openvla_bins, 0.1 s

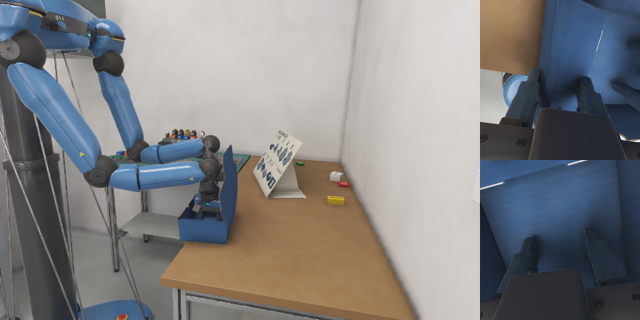R -107 230 1045, -3 88 48, 99 11 -13, 56. L -107 161 1152, 4 100 4, -11 4 -99, 45. Base. Camera 507, 3 -97 -25

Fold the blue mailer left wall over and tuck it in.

128 128 128 128 128 128 153 128 130 129 137 128 128 122 128 128 128
